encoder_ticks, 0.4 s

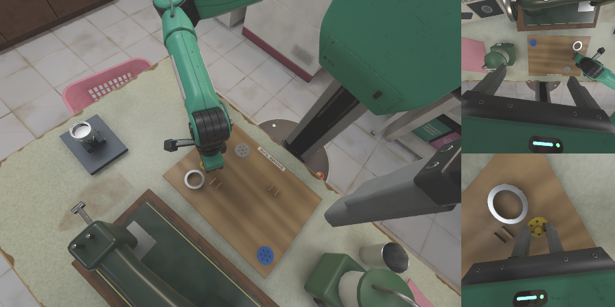R joints 67 30 -82 102 -111 90 -92, 546 -89 27, 1 1 -100, -30 -95 -1, 28. L joints 126 30 -96 75 118 -110 48, 608 187 508, 0 0 -100, 0 -100 0, 110. Torso joints 619. Camera 692 87 637, -33 -24 -91, -78 61 12
2813,2392,1112,3212,790,3067,1003,28,3482,2389,960,2904,3385,802,2600,110,619

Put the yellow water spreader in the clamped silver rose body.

2814,2391,1112,3210,792,3069,1002,14,3482,2389,960,2904,3385,802,2600,110,619
